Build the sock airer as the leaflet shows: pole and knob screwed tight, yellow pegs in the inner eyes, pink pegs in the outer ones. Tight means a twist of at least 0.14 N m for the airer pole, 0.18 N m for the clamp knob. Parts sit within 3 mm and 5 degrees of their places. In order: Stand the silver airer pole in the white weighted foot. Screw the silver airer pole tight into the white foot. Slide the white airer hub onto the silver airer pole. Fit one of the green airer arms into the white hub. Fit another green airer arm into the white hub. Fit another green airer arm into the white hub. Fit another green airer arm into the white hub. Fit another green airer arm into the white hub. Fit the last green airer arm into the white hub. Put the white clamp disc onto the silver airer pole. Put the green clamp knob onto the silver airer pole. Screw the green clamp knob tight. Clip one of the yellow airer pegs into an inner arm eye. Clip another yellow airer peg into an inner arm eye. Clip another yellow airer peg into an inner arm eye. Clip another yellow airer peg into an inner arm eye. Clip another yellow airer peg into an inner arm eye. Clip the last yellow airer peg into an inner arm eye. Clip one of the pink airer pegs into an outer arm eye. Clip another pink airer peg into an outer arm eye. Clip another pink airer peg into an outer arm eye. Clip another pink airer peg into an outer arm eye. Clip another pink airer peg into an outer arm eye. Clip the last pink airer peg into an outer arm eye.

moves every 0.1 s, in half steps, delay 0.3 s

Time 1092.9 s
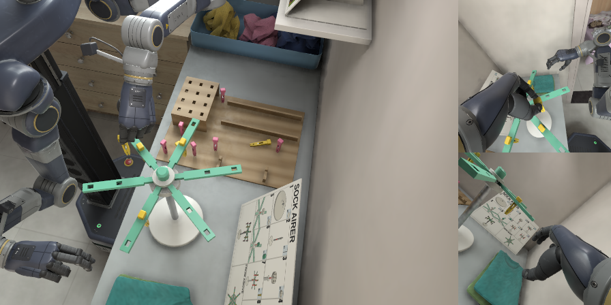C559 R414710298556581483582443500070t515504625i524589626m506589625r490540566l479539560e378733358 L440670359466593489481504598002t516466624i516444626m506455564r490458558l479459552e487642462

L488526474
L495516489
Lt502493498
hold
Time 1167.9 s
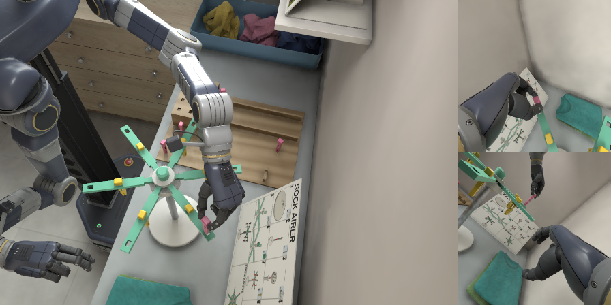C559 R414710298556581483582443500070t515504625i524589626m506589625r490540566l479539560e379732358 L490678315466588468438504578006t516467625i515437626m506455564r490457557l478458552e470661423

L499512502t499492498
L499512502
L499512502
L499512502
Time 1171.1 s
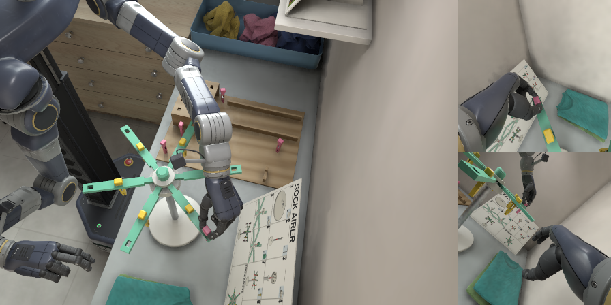C559 R414710298556581483582443500070t515504625i524589626m506589625r490540566l479539560e379731358 L490694315466588468438504578006t516467625i515437626m506455564r490457557l478458552e471670426

hold
hold
Lt500495499i501506499
Lt500499500i500501500
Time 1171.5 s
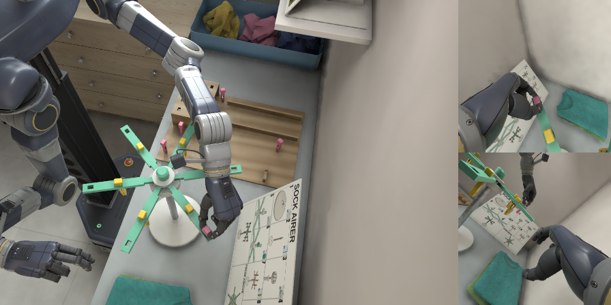C559 R414709298556581483582443500070t515504625i524589626m506589625r490540566l479539560e379731358 L490694315466588468438504578006t515467625i515437626m506455564r490457557l478458552e471670426

Lt500501500i500499500
Lt500502500i500498500
Lt500504500i500497500
Lt500507500i500495500m500500501r500500501l500500501
Lt500510499i500494499m500501505r500502504l500502503
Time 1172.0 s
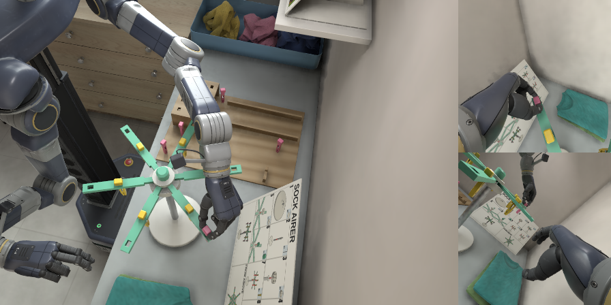C559 R414709298556581483582443500070t515504625i524589626m506589625r490540566l479539560e379731358 L490694315466588468438504578008t515468625i515436626m506455564r490457557l478458552e471670426

Lt499509499i500497499m500501507r500501505l501502505
Lm500501507r500501505l501502505
Lt500501500m500500505r500501505
Lt500498500m500500502l500500502
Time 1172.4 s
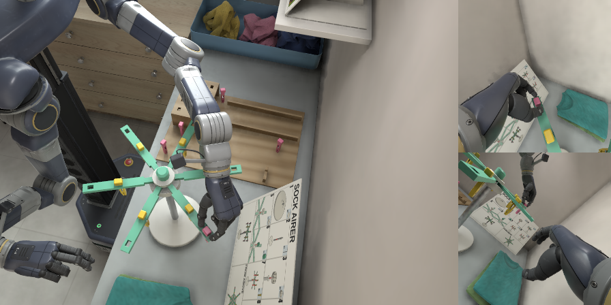C559 R414709298556581483582443500070t515504625i524589626m506589625r490540566l479539560e379731358 L490694315466588468438504578017t516475625i515431626m506455566r490458558l478459554e471670426

Lt500497500m500500502
Ll500500501
hold
hold
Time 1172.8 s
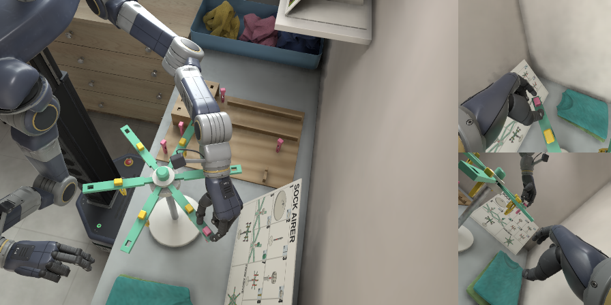C559 R414709298556581483582443500070t515504625i524589626m506589625r490540566l479539560e379731358 L490694315466588468438504578021t515479624i515430625m506456573r490460565l479461559e471670426

Re495512491 L496488507499502498500t500502500i500498500
L494472514
L489456528501504496500
L484448544502510491500
L478458569501514489500
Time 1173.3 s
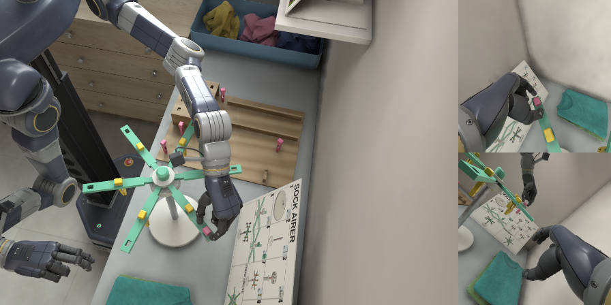C559 R414710298556581483582443500070t515504625i524589626m506589625r490540566l479539560e378732358 L490692316466589468439505579020t515478624i515429625m506457574r490460566l479461559e472670426

L475470586500518487500
L472484596502522487500e538520574
L468492599504524484500
L468498599504524484500
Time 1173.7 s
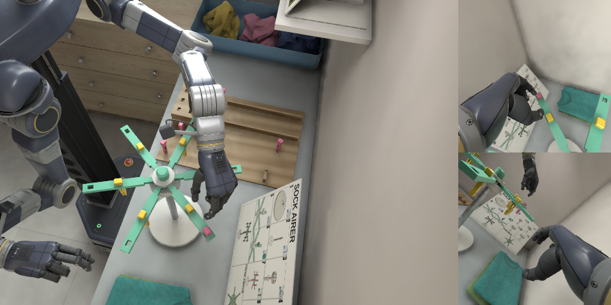C559 R414709298556581483582443500070t515504625i524589626m506589625r490540566l479539560e378733357 L486682327470591471445508583022t515479624i515428625m506457574r490460566l479461559e477670433

L468502599504526484500
L468502599503526482500e516518570
L468500599503526482500
L464500598503528482500
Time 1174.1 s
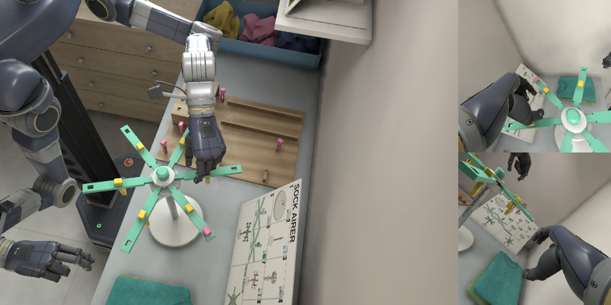C559 R414709298556581483582443500070t515504625i524589626m506589625r490540566l479539560e378733357 L481680349477595477461513591022t515479624i515428625m506457574r490460566l479461559e484676450

L462500599503528482500
L464502598505528480500e504510565
L466504597505528480500
L467510593505530480500
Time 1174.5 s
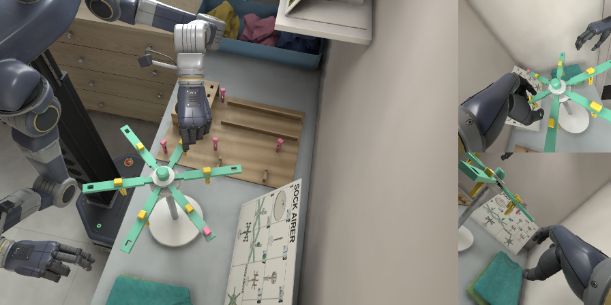C559 R414709298556581483582443500070t515504625i524589626m506589625r490540566l479539560e378732357 L474680370487598482482516597022t515479624i515428625m506457574r490460566l479461559e487680465

L465516587505530482500
L467530580503528482500
L469546572503528480500
L470564561505530480500e468546555
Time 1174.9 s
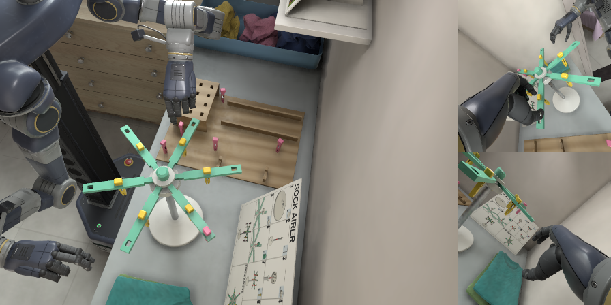C559 R414709298556581483582443500070t515504625i524589626m506589625r490540566l479539560e378733357 L467681391500599486505514599022t515479624i515428625m506457574r490460566l479461559e487683479

L471576552505528480500
L472586546503526480500
L470592540503526482500
L468594534504524484500e428566546
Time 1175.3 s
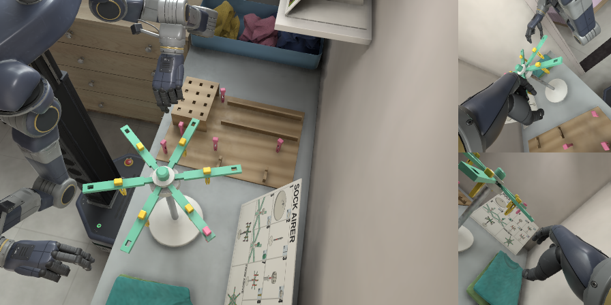C559 R414709298556581483582443500070t515504625i524589626m506589625r490540566l479539560e378733357 L461692405512598487528510596022t515479624i515428625m506457574r490460566l479461559e481692491

L468596526502518487500
L467598516502512491500e413560538
L469596507500510494500
L474596503500508494500
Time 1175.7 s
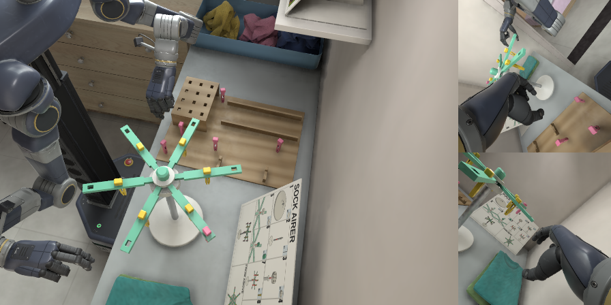C559 R414709298556581483582443500070t515504625i524589626m506589625r490540566l479539560e378733357 L455712413522596485545503589022t515479624i515428625m506457574r490460566l479461559e467707502

L477598500501506496500e430516537
L482590501
L488580503500502500500
L494562502
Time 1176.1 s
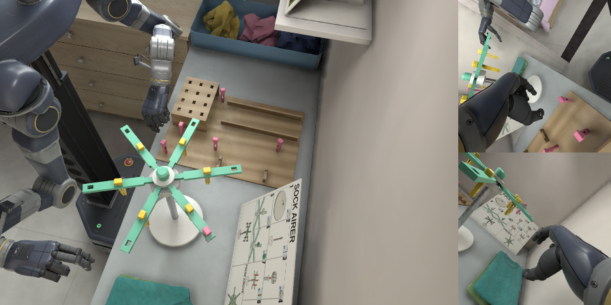C559 R414709298556581483582443500070t515504625i524589626m506589625r490540566l479539560e378733357 L449732414526595484551500586022t515479624i515428625m506457574r490460566l479461559e447719510

L496544501
L498524501
hold
hold
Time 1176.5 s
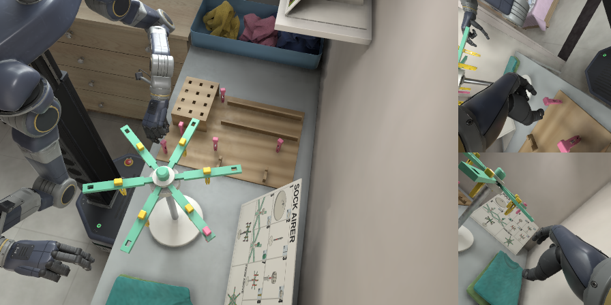C559 R414709298556581483582443500070t515504625i524589626m506589625r490540566l479539560e378733357 L447748415526595484552500585022t515479624i515428625m506457574r490460566l479461560e440718516

hold
hold
hold
L498504499
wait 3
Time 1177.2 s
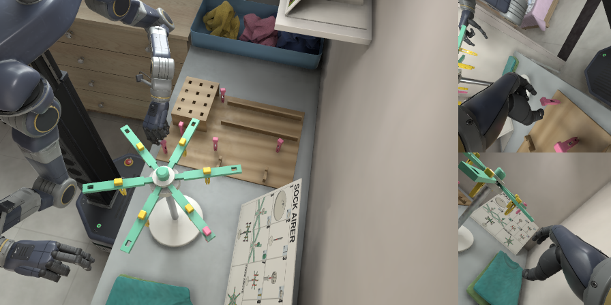C559 R414709298556581483582443500070t515504625i524589626m506589625r490540566l479539560e378733357 L447749415526595484552500585022t515479624i515428625m506457574r490460566l479461559e439717517

L500506500
L501510498501500498500
L501514496
L499518498500500500500
L500522500
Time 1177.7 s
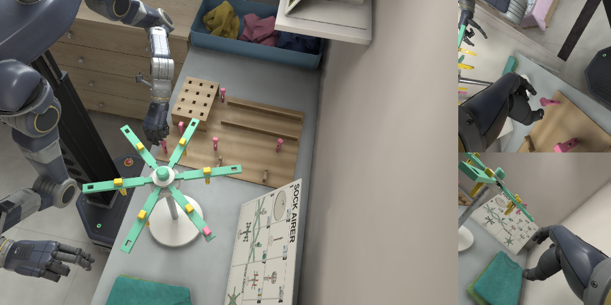C559 R414709298556581483582443500070t515504625i524589626m506589625r490540566l479539560e378733357 L447750414526595484552500585022t515479624i515428625m506457574r490460566l479461559e439718517

L500524500
L500520500
L500516500
Le492502500
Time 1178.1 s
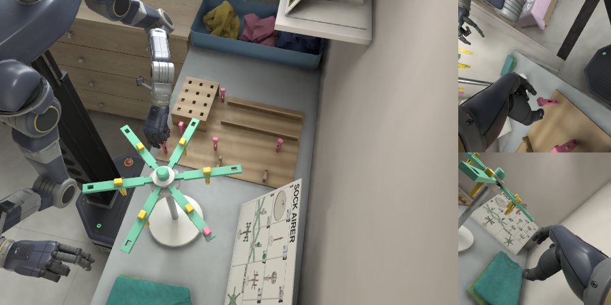C559 R414709298556581483582443500070t515504625i524589626m506589625r490540566l479539560e378733357 L448754414527595484552499585022t515479624i515428625m506457574r490460566l479461560e439718517

hold
hold
hold
Lt500495500i500504500
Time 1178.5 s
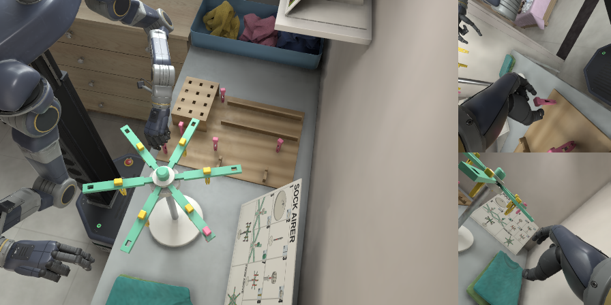C559 R414709298556581483582443500070t515504625i524589626m506589625r490540566l479539560e378733357 L448756413527595484552499585022t515479624i515428625m506457574r490460566l479461560e439718517

hold
Li500504500
Lt500497500i500504500
Lt500497500i500504500
Li500504500
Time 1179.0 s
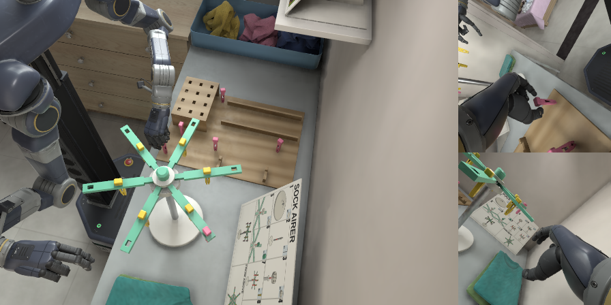C559 R414709298556581483582443500070t515504625i524589626m506589625r490540566l479539560e378733357 L448756413527595484552499585016t515475624i515431625m506457574r490460566l479461560e438718517

Lt500497500i500504500
Lt499497500i500504500
Lt499497500i500504500
Lt500496500i501505500
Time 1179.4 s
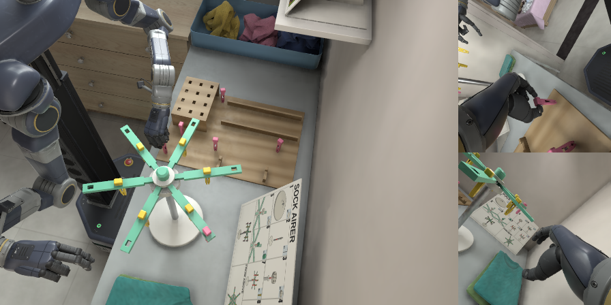C559 R414709298556581483582443500070t515504625i524589626m506589625r490540566l479539560e378733357 L448756413527595484552499585011t515472624i515435625m506457574r490460566l479461559e438718517

Lt501497499i501503499m500500499
Lt501494498i501506498m500500497r500500497l500500498
hold
Lt501492498i501507498m500500497r500500497l501500497
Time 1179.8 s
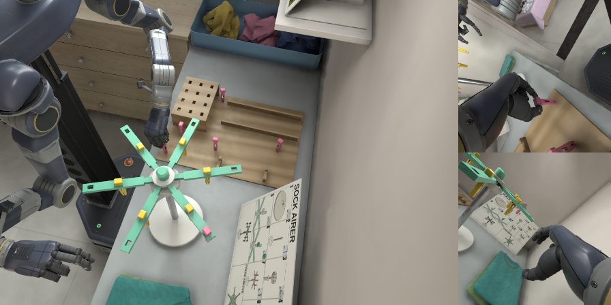C559 R414709298556581483582443500070t515504625i524589626m506589625r490540566l479539560e378733357 L448756413527595484552499585008t515470625i516438626m506457574r490460566l479461559e438718517

Lm500500497r500500497
L500500500m500500497l500500498
L500494500m500500497r500500497l500500498
L500486500
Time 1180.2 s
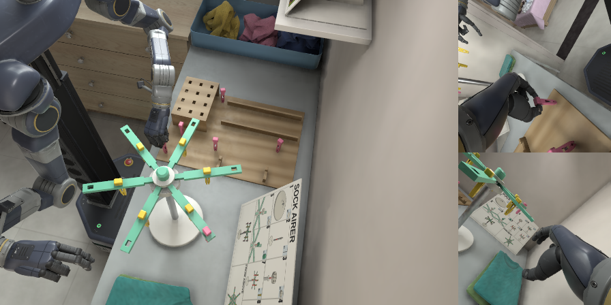C559 R414709298556581483582443500070t515504625i524589626m506589625r490540566l479539560e378733357 L448756414527595484552499585007t515469624i516439625m507456571r490460562l479461557e438718517

L500476500t501493499m500500497r500499498l500499498
L498474501
L499478502
L499484502m500499498r499499499l500499499
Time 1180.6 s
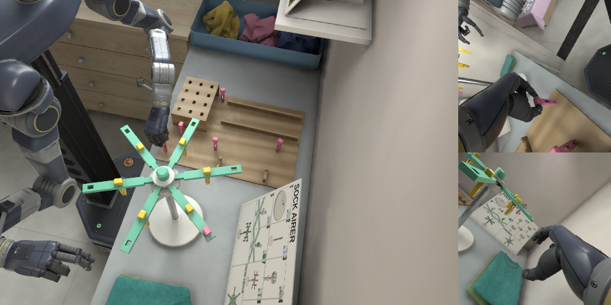C559 R414709298556581483582443500070t515504625i524589626m506589625r490540566l479539560e378733357 L448753413527595484552499585007t515469624i516439625m507456568r491460559l479461555e439718517

hold
hold
L500502500
hold
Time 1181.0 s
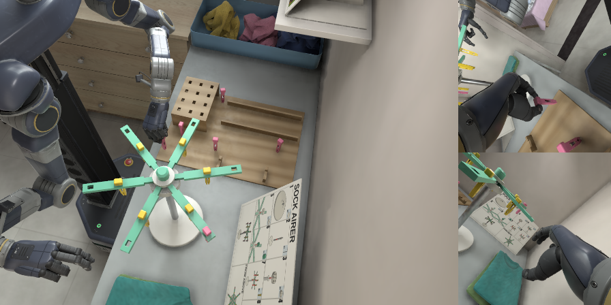C559 R414709298556581483582443500070t515504625i524589626m506589625r490540566l479539560e378733357 L448748414527595484552499585007t515469624i516439625m507456565r490458558l479459553e440718516

hold
L500490500
L501472502
L502452499500498500500e506512479
L504436499500496500500
L508420500500494500500
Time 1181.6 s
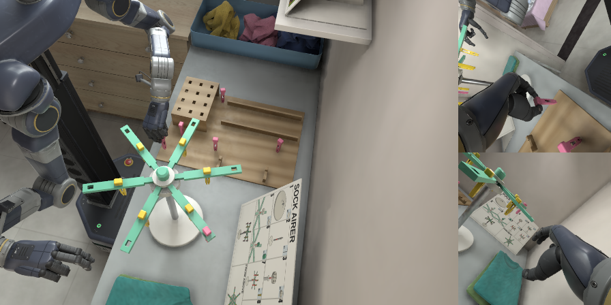C559 R414709298556581483582443500070t515504625i524589626m506589625r490540566l479539560e378733357 L448747414527595484552499585008t515469624i516439625m507455564r490458558l479459553e440718515

L515410502500492500500
L519408501500488500500
L520410498499486498500
L522410496499486498500e601442460
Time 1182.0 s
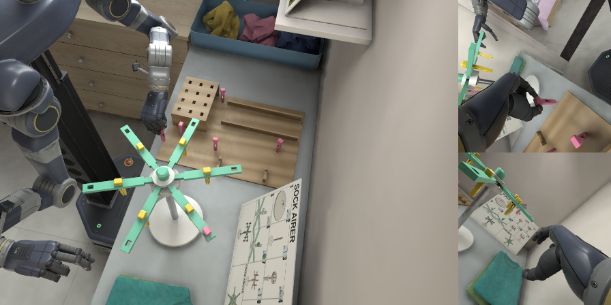C559 R414709298556581483582443500070t515504625i524589626m506589625r490540566l479539560e378733357 L449733414527595485550500587008t515469624i516439625m507455564r490458558l479459553e444721509

L523410493500486500500
L523408487500488500500
L519406480500492500500
L514406475500494500500
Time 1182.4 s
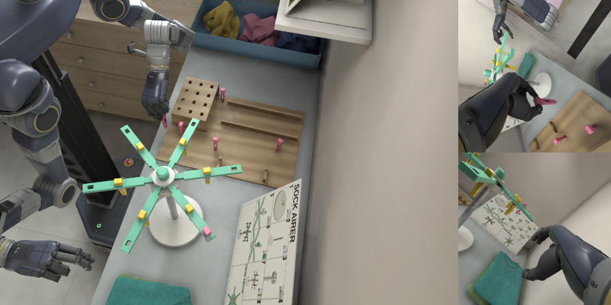C559 R414709298556581483582443500070t515504625i524589626m506589625r490540566l479539560e378733357 L454712413529595487542500591008t516469624i516439625m507455564r490458558l479459553e462713499

L510410470
L505412461e548404442
L502416449
L497432432
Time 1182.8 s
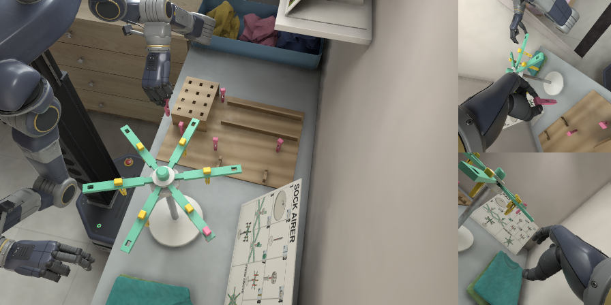C559 R414709298556581483582443500070t515504625i524589626m506589625r490540566l479539560e378733357 L458691410530595489535500593007t516469624i516439625m507455564r490458558l479459553e481695487

L491452419498500499500
L487470412
L483484407
L481490406
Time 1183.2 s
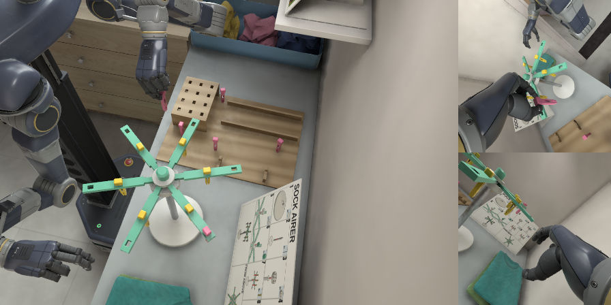C559 R414709298556581483582443500070t515504625i524589626m506589625r490540566l479539560e378733357 L458673398530595489535500594007t516469624i516439625m507455564r490458558l479459553e489675472

L479494406e484466432
Re499502498 L479494406
L479494406
L480498404
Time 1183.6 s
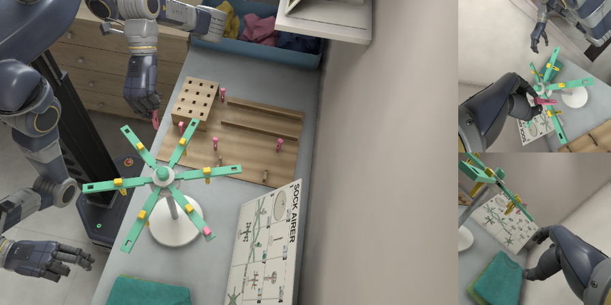C559 R414709298556581483582443500070t515504625i524589626m506589625r490540566l479539560e378733357 L455667378530595489535500594007t516469624i516439625m507455564r490458558l479459553e488666455

L482502403
L486504402
L486506402
L489508403
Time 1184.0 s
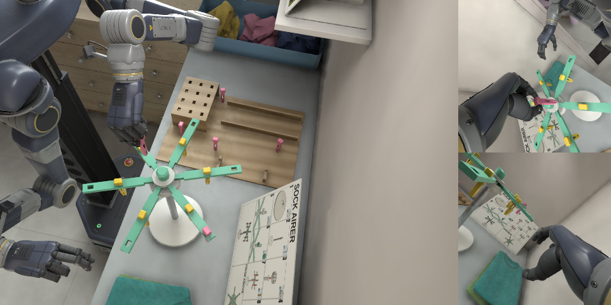C559 R414709298556581483582443500070t515504625i524589626m506589625r490540566l479539560e378733357 L451665356530595489535500594007t516469624i516439625m507455564r490458558l479459553e482659439

L489510405
L489520405
L490528407t502493498i500507498l500500499e434488446
L492538421
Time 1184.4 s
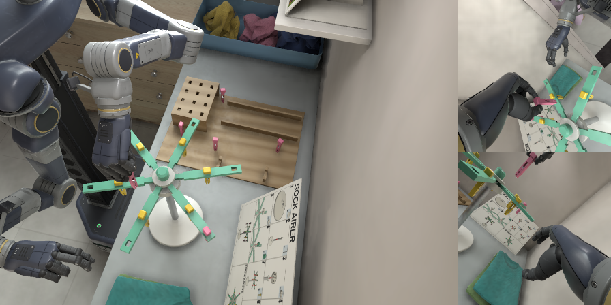C559 R414709298556581483582443500070t515504625i524589626m506589625r490540566l479539560e378733357 L448665334530595489535500594007t516469624i516439625m507455564r490458558l479459553e471655424

L493542440
L496538459
L499532475
L501520489
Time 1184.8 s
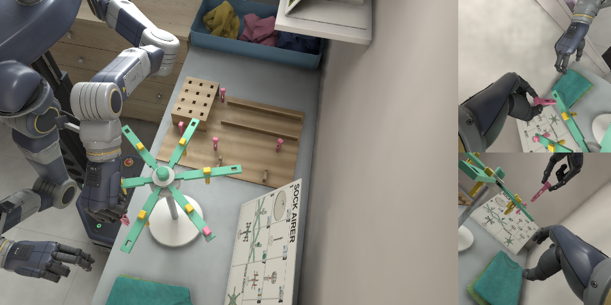C559 R414710298556581483582443500070t515504625i524589626m506589625r490540566l479539560e378733357 L445670314530595489535500594007t517469624i515439625m507455564r490458558l478459552e456653412

L499508498
hold
hold
hold
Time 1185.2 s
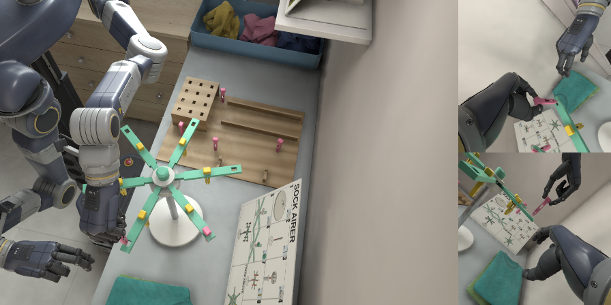C559 R414710298556581483582443500070t515504625i524589626m506589625r490540566l479539560e378733357 L444676307530595489535500594007t517469624i515439625m507455564r490458558l478459552e451654409

Lt499493498
L501500504
hold
L499500504
hold
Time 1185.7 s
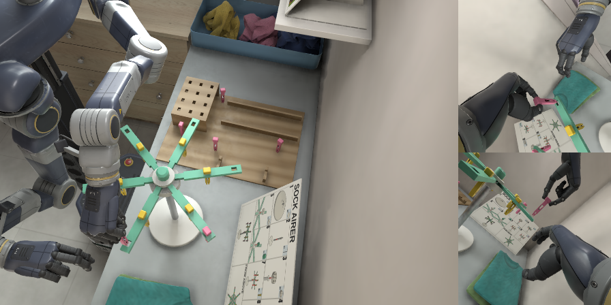C559 R414710298556581483582443500070t515504625i524589626m506589625r490540566l479539560e378733357 L445676307530595488535500594007t516469624i515439625m507455564r490458558l478459552e451654409

hold
L499502504500502500500
L501504504500504500500
L501506504500504500500
L501508504500504500500
hold
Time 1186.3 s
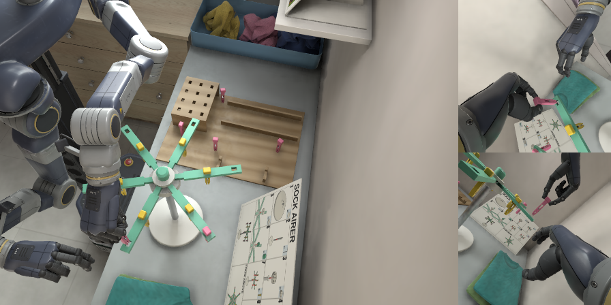C559 R414710298556581483582443500070t515504625i524589626m506589625r490540566l479539560e378733357 L445676308530595488536500593007t516469624i515439625m507455564r490458558l478459552e451654409

hold
hold
hold
hold
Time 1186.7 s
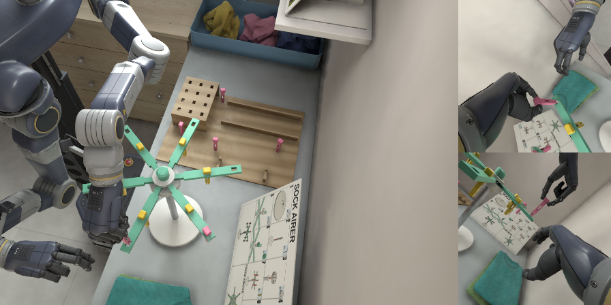C559 R414710298556581483582443500070t515504625i524589626m506589625r490540566l479539560e378733357 L445678308530595488538500592007t516469624i515439625m507455564r490458558l478459552e452655409

L497502503
L497506503
L497508503
L499508502
L499508502
L499508502
L499510502
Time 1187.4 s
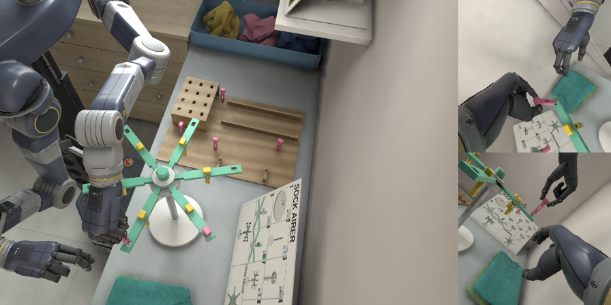C559 R414710298556581483582443500070t515504625i524589626m506589625r490540566l479539560e378733357 L445678308530595488538500592007t516469624i515439625m507455564r490458558l478459552e452656409

L501510502
L501512504
L499512504
L499512502
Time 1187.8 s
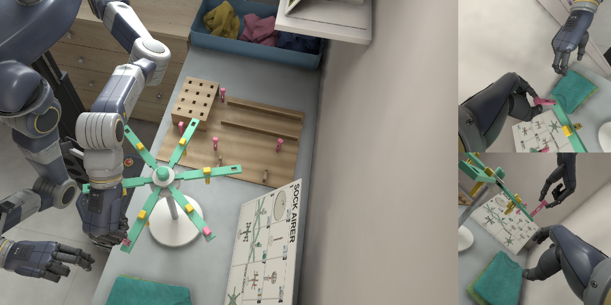C559 R414710298556581483582443500070t515504625i524589626m506589625r490540566l479539560e378733357 L445680308530595488538500592007t516469624i515439625m507455564r490458558l478459552e452657409

L497512503
L499512502
L501512502
L501512502
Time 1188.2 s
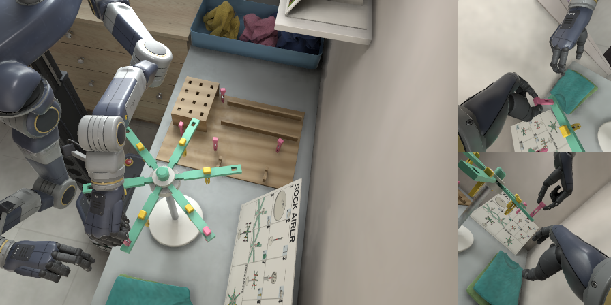C559 R414710298556581483582443500070t515504625i524589626m506589625r490540566l479539560e378733357 L445683308530595487538500593007t516469624i515439625m507455564r490458558l479459552e453658410

L499512502
L499512502
L499512502
L499512502e505498503
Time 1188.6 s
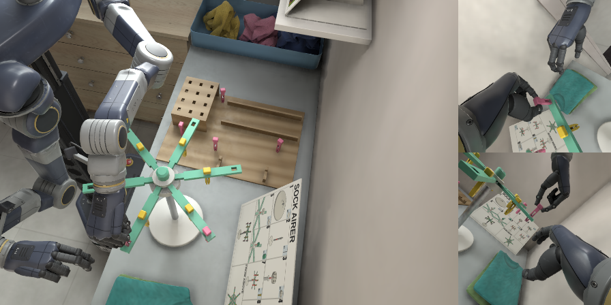C559 R414710298556581483582443500070t515504625i524589626m506589625r490540566l479539560e378733357 L445685308530595488538500593007t516469624i515439625m507455564r490458558l479459552e453660410

L499510502
L499510502
L499514502
L499512502
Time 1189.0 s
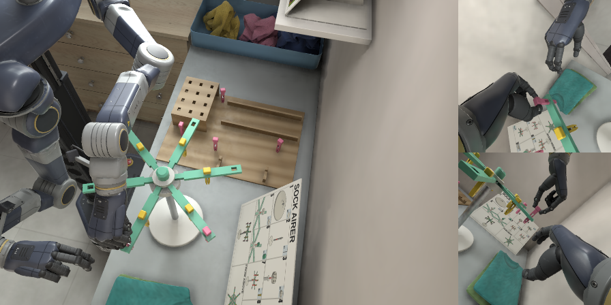C559 R414709298556581483582443500070t515504625i524589626m506589625r490540566l479539560e378733357 L445688308530595488538500592007t516469624i515439625m507455564r490458558l479459552e454661410

L499512502
L499512504
L499512504
L501510502
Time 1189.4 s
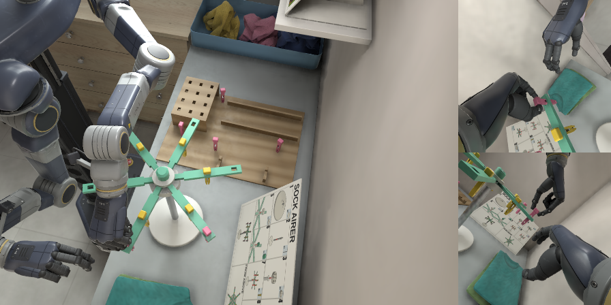C559 R414710298556581483582443500070t515504625i524589626m506589625r490540566l479539560e379732358 L445690308530595488538500593007t516469624i515439625m507455564r490458558l479459552e454662410

L499510502
L499510502
L499510502
L499508502
